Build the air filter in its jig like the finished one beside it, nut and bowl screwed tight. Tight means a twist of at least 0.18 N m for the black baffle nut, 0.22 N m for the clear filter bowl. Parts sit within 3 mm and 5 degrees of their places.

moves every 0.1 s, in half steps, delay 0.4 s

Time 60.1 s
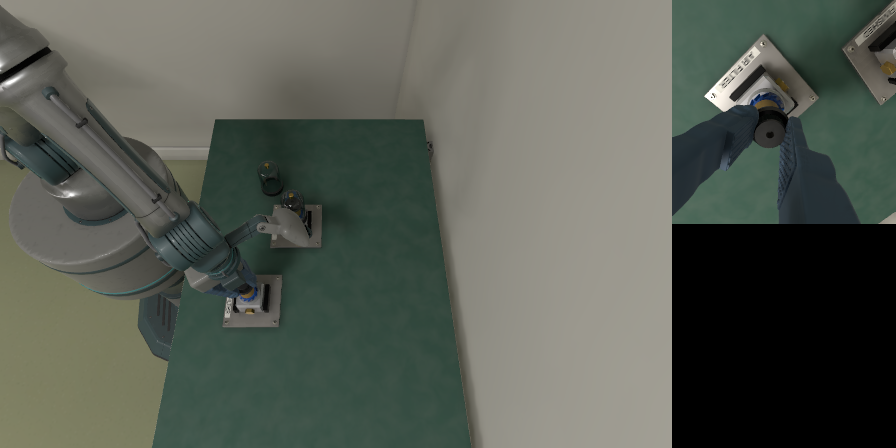C562 R456683313514599505594485532024e401542342

R492498489501590498500
R490498490501590498500
R489498491498592499500
R486498492499596502500
R484498496500592500500
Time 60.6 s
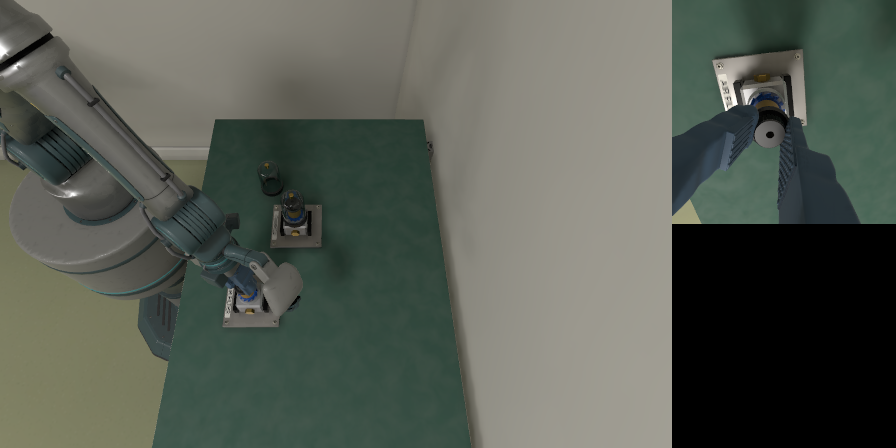C562 R456683309513599492584485448024e401541344

R486498497500580500500
R488498498499556502500
R491498500499526502500
hold
hold
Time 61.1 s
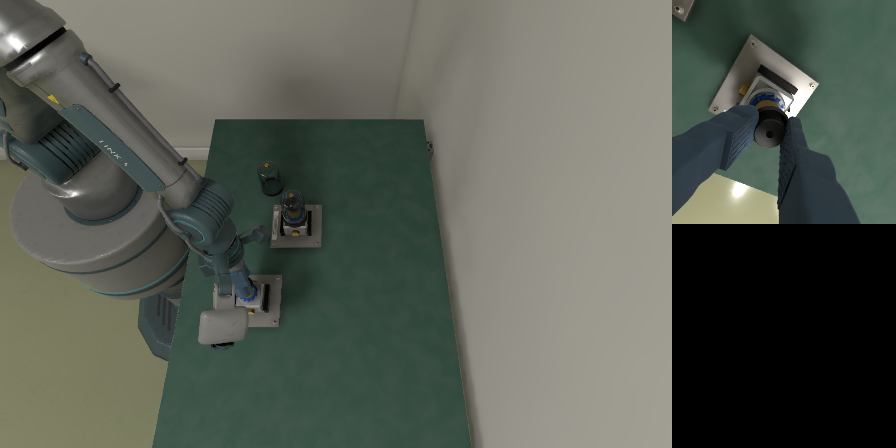C562 R454683308503599485516484402024e403542345

R495496497500498500516
R496494495
R497492494499496502500
R497492494499490502500
R503496499500470500500
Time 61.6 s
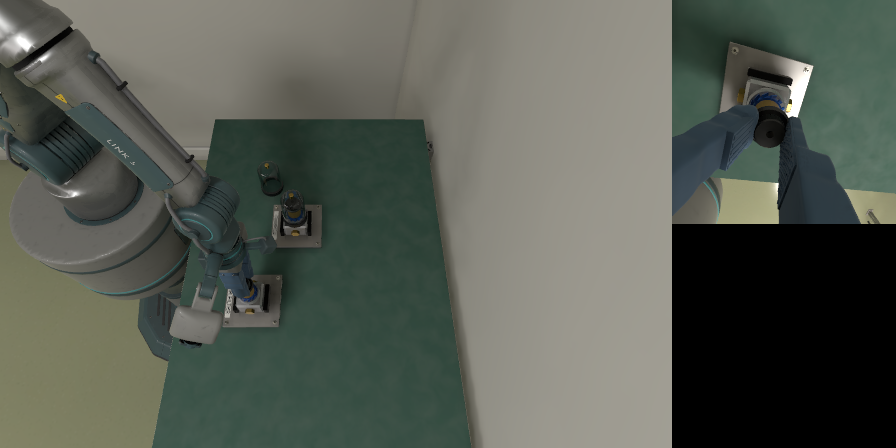C562 R453683308500599484498484401024e403542345

R505498503500448500500
R509496505500426500500
R510496506500410500500
R511496509500404500500
R510496510501404498500
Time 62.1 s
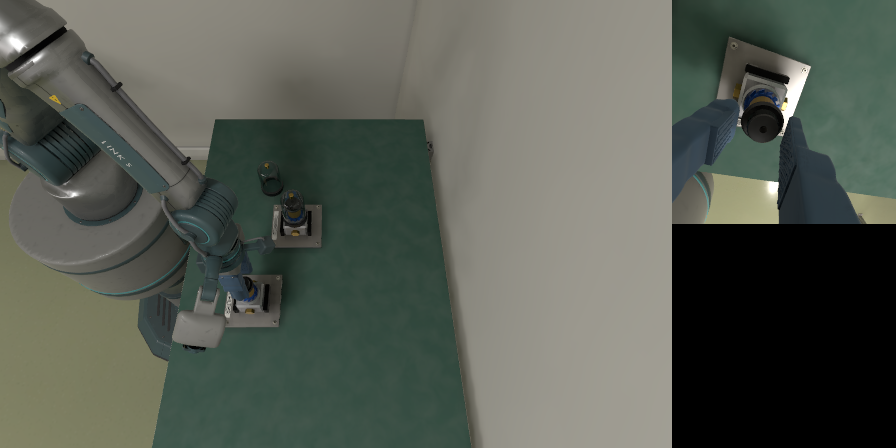C562 R453682306503599485519484403040e402542345

R508496514501406498500
R506496515501406498500
R504498518500406500500
R499498518500402500500
R495498518501400498500
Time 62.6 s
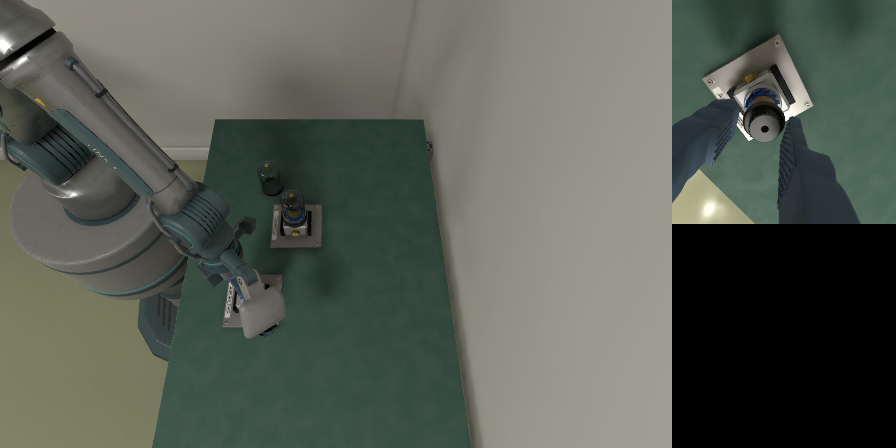C562 R457681308513599491582485444040e400541344

R493496517501396498500
R492498518500390500500
R488498518502386501500
R483498514502386501500
R482498508502388501500
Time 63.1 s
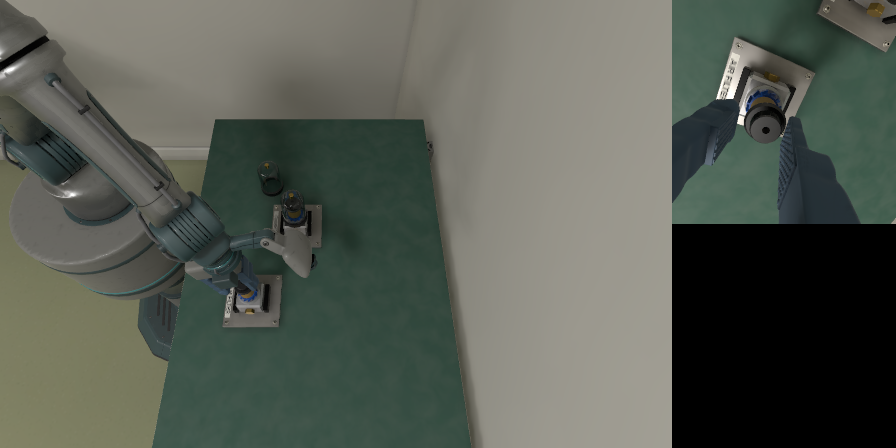C562 R457681313515599504594485530040e400542342

R480498507500388500500
R480498503500388500500
R479496500500388500500
R482498495499388502500
R484498491499388502500
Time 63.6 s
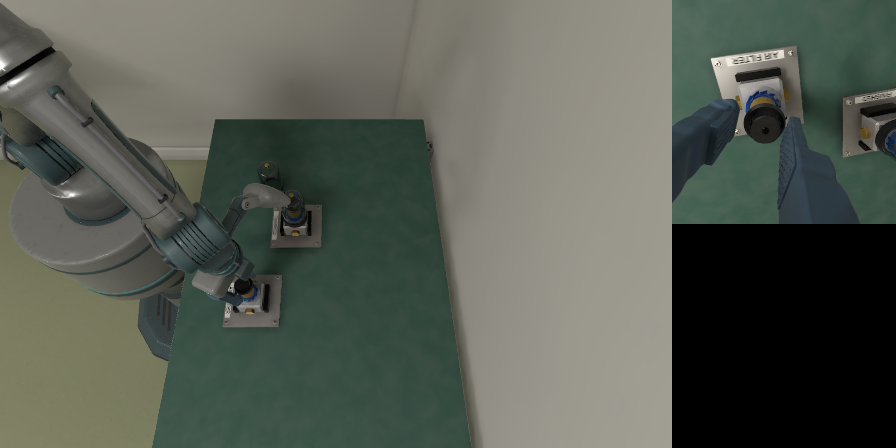C562 R453681316502599515510485598040e403543340

R485500489499388502500
R484500487499388502500
R489498487499388502500
R494498485499388502500
R499500486500402500500
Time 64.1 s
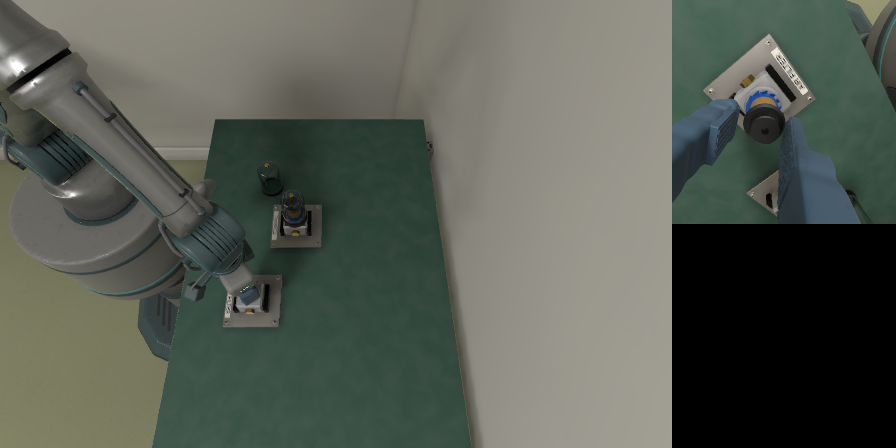C562 R449681314489599510426485566040e406544340

R501502489498420499500
R503502495498450499500
hold
hold
hold
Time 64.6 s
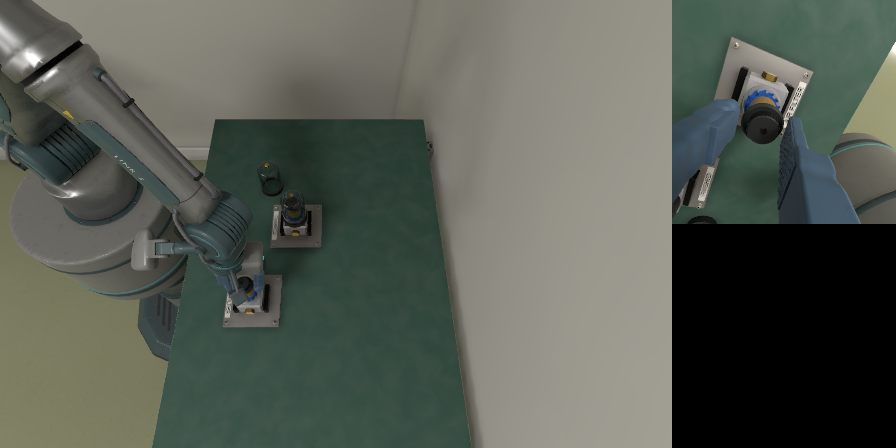C562 R448682310485599497404485475040e406544342

R499498502498502499481
R501500503500506500500
R499500506500528500500
R498500508500556500500
R496500511500584500500
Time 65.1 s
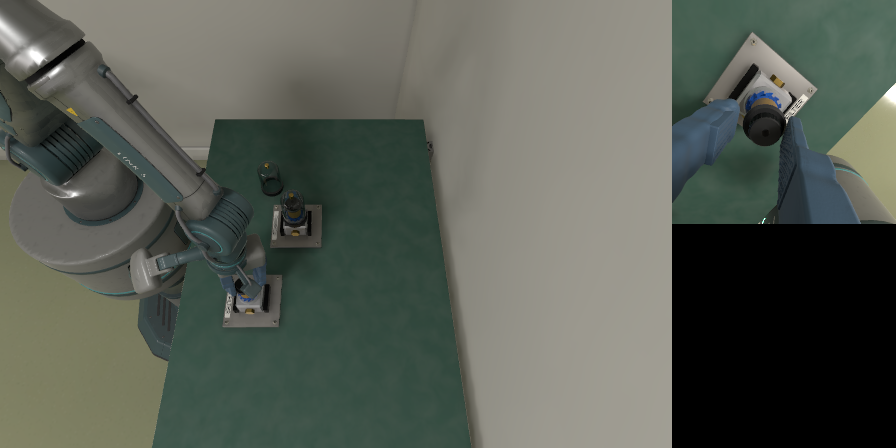C562 R449683309486599494409485461040e407544343

R499500513500604500500
R501500514500612500493
R504500514501614498500
R508500511501614498500
R509500509498614499500
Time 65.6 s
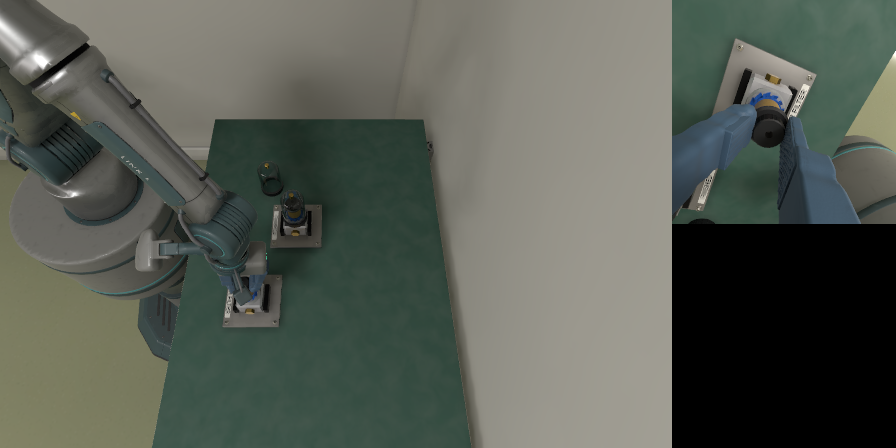C562 R449683311484599501402484507026e408545341

R510500508498614499500
R511498504501614498500
R511498501501614498500
R510498499498614499500
R509496496500614500500
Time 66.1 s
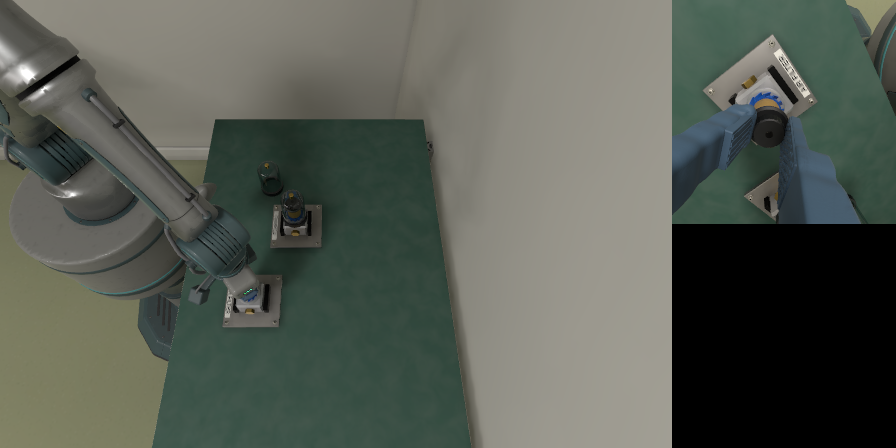C562 R451683315493599514457485589026e406545339

R508496493500614500500
R508498490498614499500
R504498489498614499500
R502498488498610499500
R501498487498606499500
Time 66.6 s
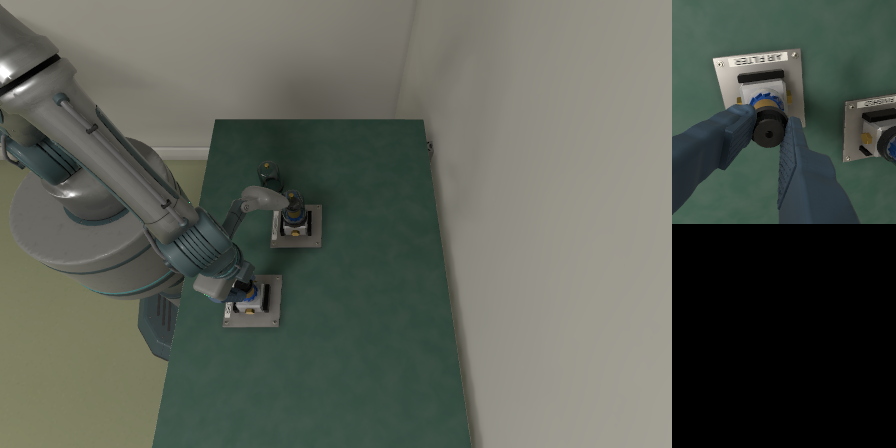C562 R455683314508599513556485581026e402543340

R498496487498600499500
R495496488498594499500
R494496490498590499500
R491496491500590500500
R490496490501590498500
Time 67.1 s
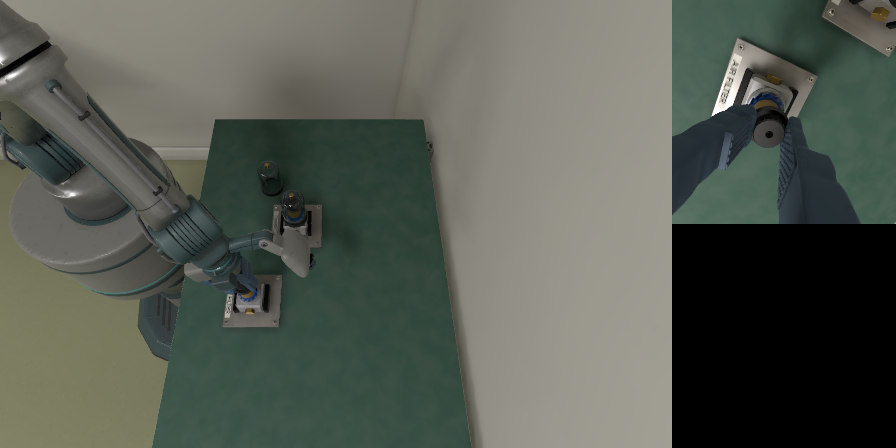C562 R457683311515599499599485495026e400542343

R487496490500594500500
R485496494500596500500
R486496497498592499500
R487498499500580500500
R488498500500556500500
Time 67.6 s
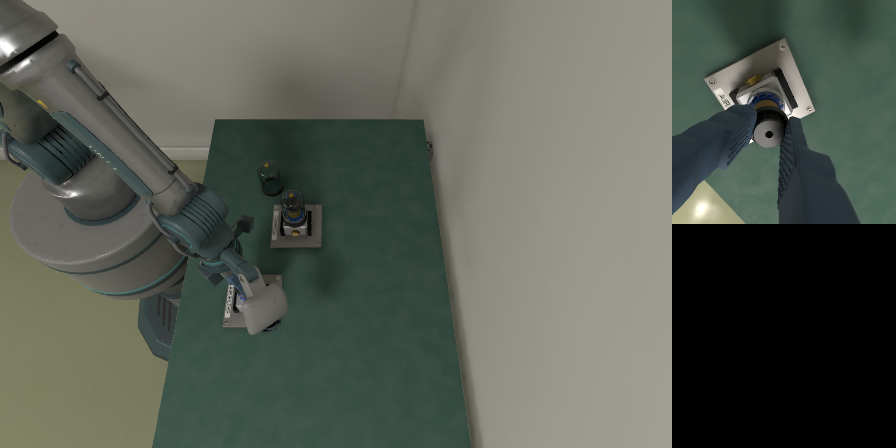C562 R455683308509599487554485417026e401542345

R492498502499526502500
hold
hold
hold
R497496501500498500515
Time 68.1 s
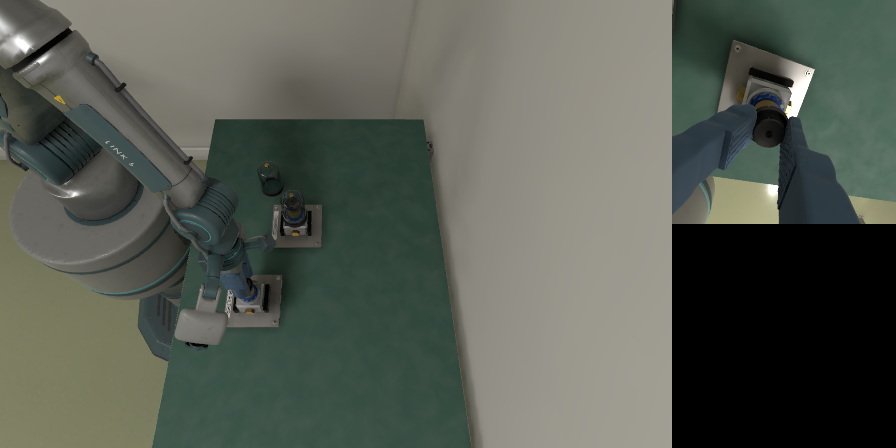C562 R453683307500599484499484401026e403542345

R496494500500498500514
R497492498500496500500
R497490496500490500500
R502494497500472500500
R506498501500448500500
R507498504500426500500
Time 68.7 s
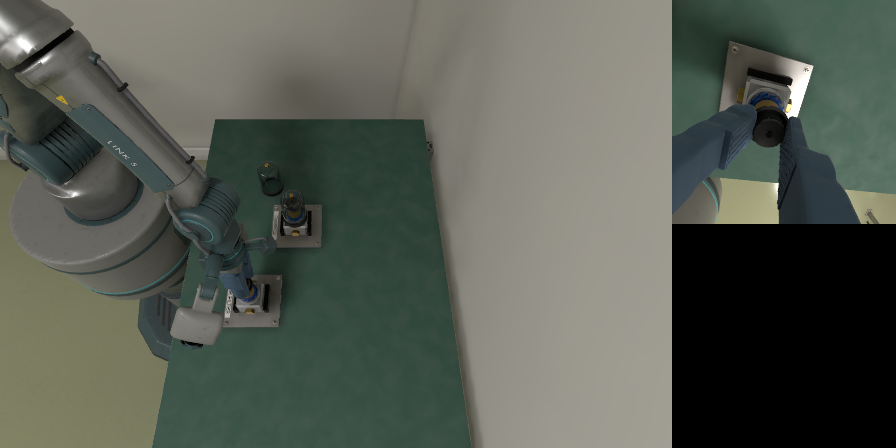C562 R453683307500599484499484401032e403542345

R510496508500410500500
R510496510500404500500
R509496512501404498500
R507498513501406498500
R504498514501406498500
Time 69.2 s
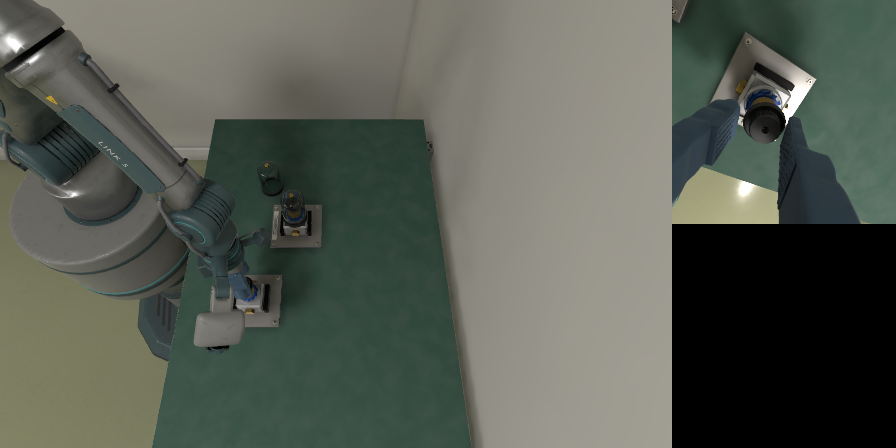C562 R454682307506599486542485410040e401542345

R502496517501406498500
R500496516501404498500
R497498517500400500500
R495498518500394500500
R492496518501390498500
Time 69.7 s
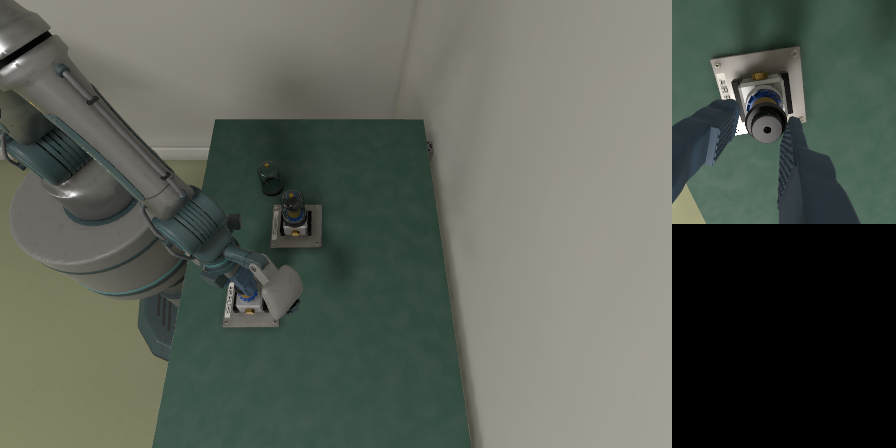C562 R457682310515599496596485476040e400541343

R486498517501388498500
R483500514502386501500
R481500510501386503500
R481498505500388500500
R480498503500388500500
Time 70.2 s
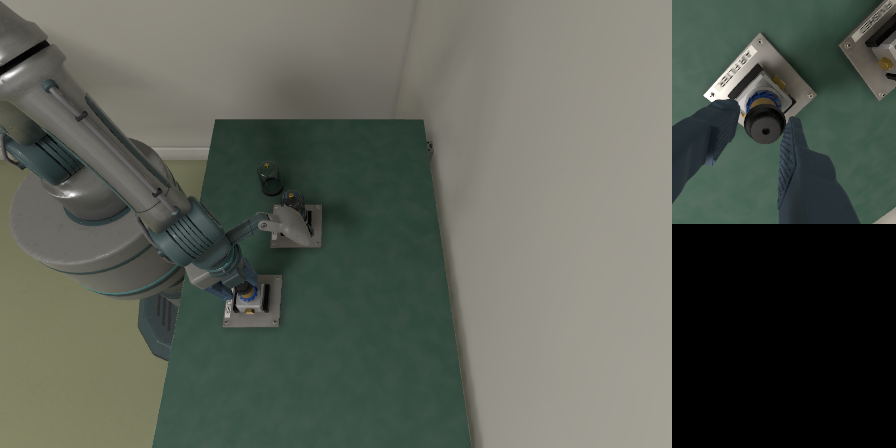C562 R456681315512599510574484565040e401542341

R480498498499388502500
R481500496499388502500
R485498494500388500500
R488498489499388502500
R488498484499388502500
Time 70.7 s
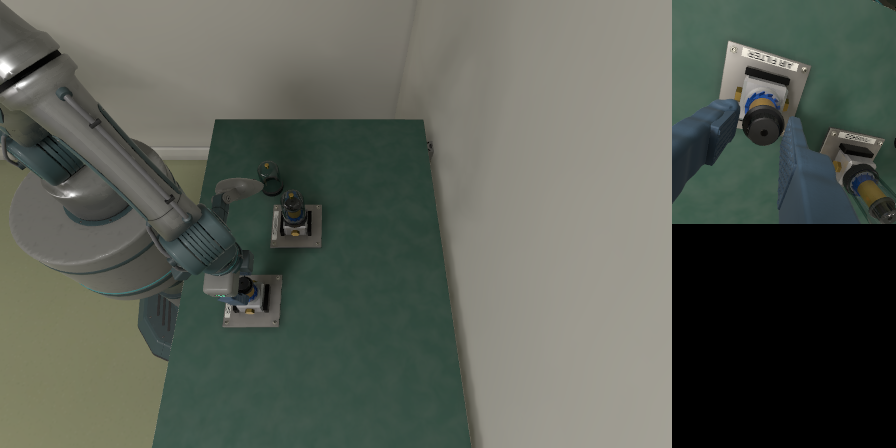C562 R451682316496599514469485594040e404544340

R491498483499388502500
R494496485499388502500
R500498488499402502500
R502500492498422499500
R503500495498450499500
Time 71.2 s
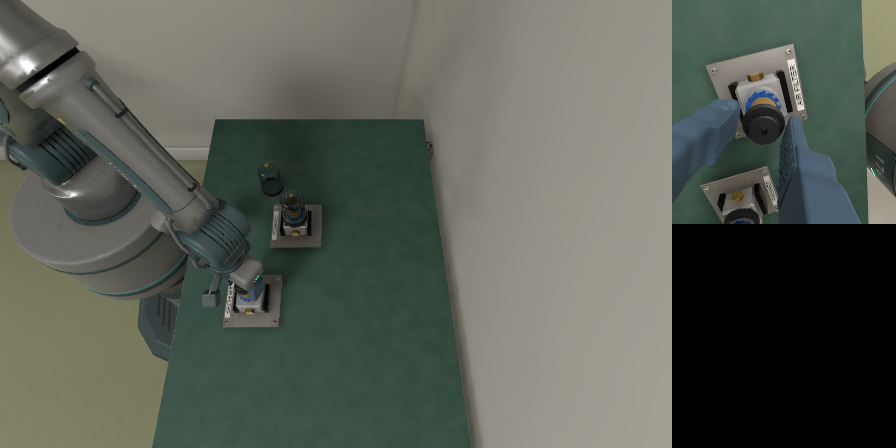C562 R448682312486599505406485530040e406544341

hold
R499498502
hold
R497498501500500500479
R499498502500500500500
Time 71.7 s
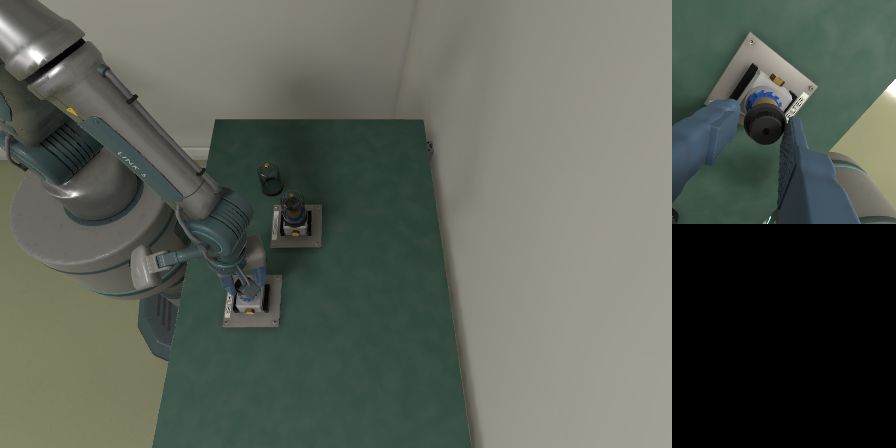C562 R449682309486599494409484461040e407544343

R501500503500504500500
R495500504500522500500
R493500508500548500500
R494500510500576500492
R495500513500600500500
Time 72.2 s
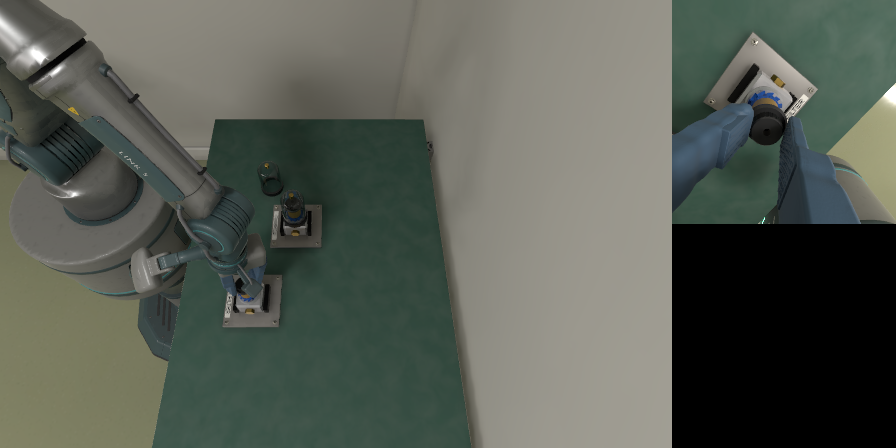C562 R449683310486599494409484461024e407544343

R497500514500612500500
R498500515501614498500
R501500514501614498500
R504500514500614500500
R508500511502616501500
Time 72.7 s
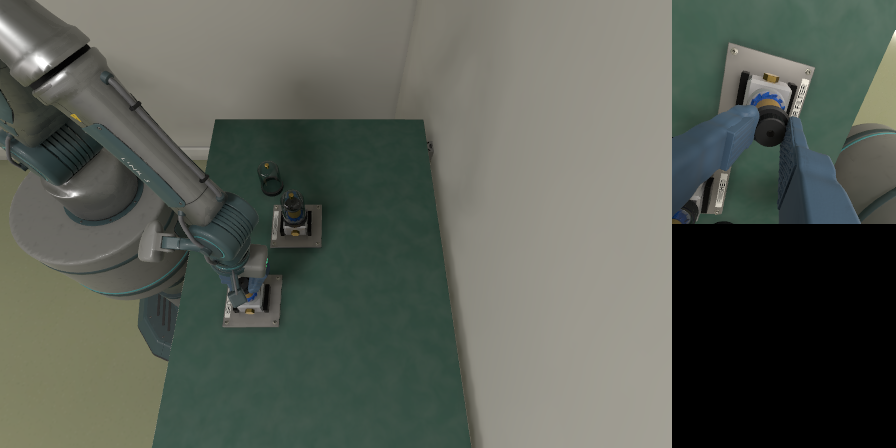C562 R449683312485599504407484532024e408545341

R509498509503616499500
R509498505501614498500
R510498503500614500500
R509498500500616500500
R508498498501616498500
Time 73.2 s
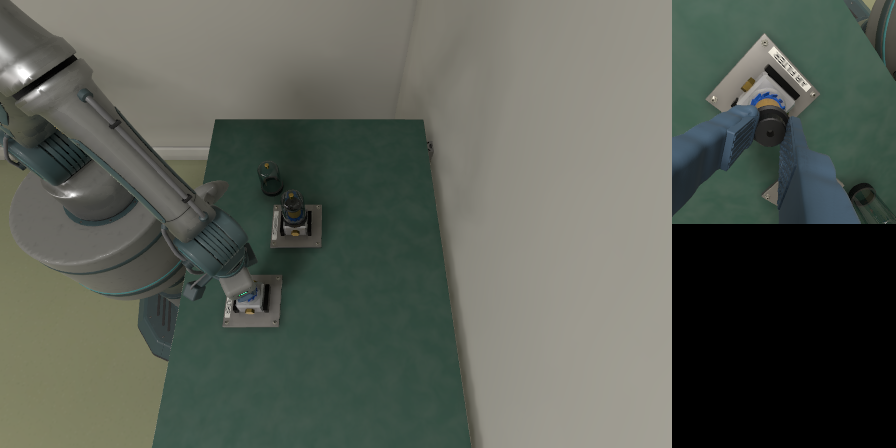C562 R452683315496599514472485595024e405544339

R506498494501614498500
R505498491500614500500
R503498490500612500500
R501498489500608500500
R500498488500602500500
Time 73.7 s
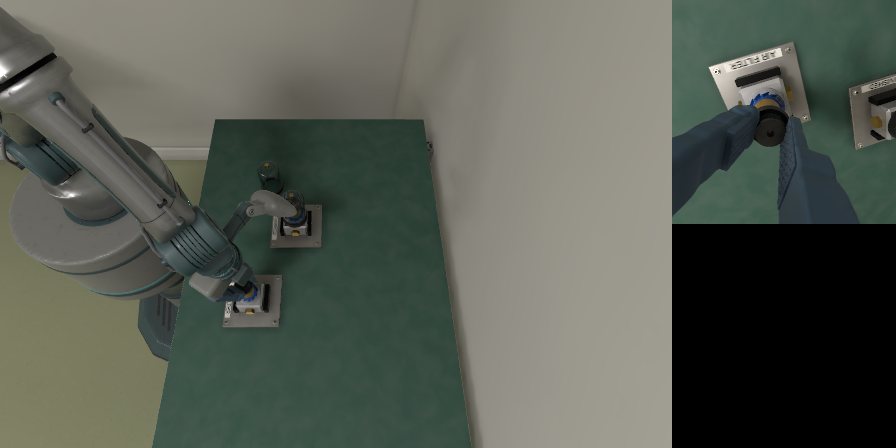C562 R455683314511599511569485571024e401543340

R497498489499596497500
R497498489498590499500
R496498491498582499500
R495498493499572497500
R494498494501558498500
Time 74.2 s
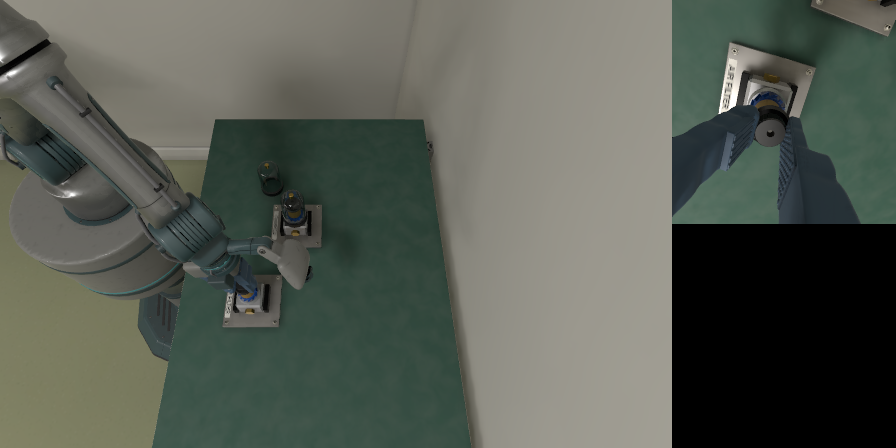C562 R456683310515599496595485473024e400542343

R495498497500544500500
R497498498500528500500
R498498499498516499500
R498498499498510499500
R498500499500510500500
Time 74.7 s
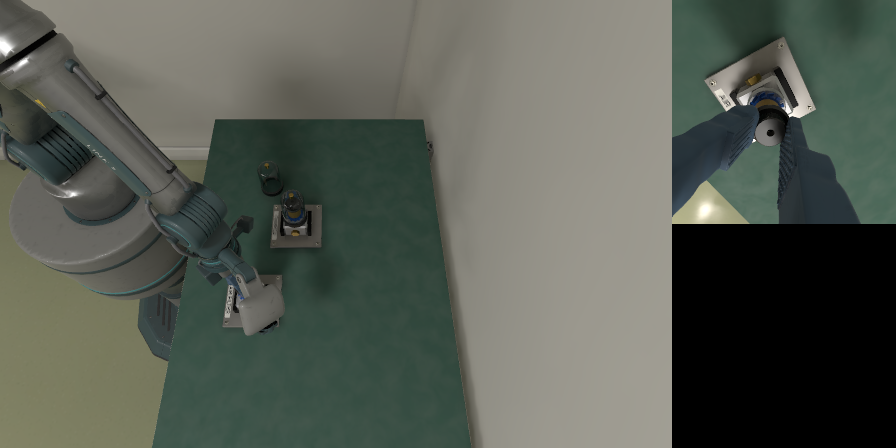C562 R455683308510599489567485427024e401542345

R498500499501510498500
R498500499501508498500
hold
hold
R500498500498504499540
